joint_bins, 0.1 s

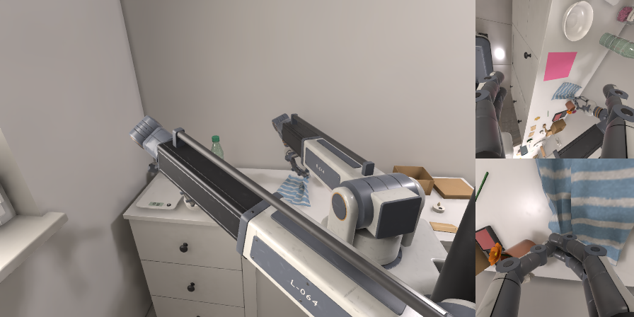R joints 68 87 177 -22 -100 -52, 167 -708 860, -43 7 -90, 85 -30 -43, 0, tips 0 -7 145, 12 0 145, -12 4 147. L joints -35 102 231 33 -92 139, 521 -327 1039, -21 -52 -83, 23 -85 47, 126, tips 0 75 145, 12 -74 147, -12 -74 147. Torso joints 601. Camera 242 363 1478, 18 -87 -46, -98 -18 -5

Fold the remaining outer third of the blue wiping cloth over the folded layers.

125 126 134 123 125 130 0 128 128 128 128 128 128 128 128 128 128 128 128 128 128 128 255 128 128 128 128 128 128 128 128 128 128
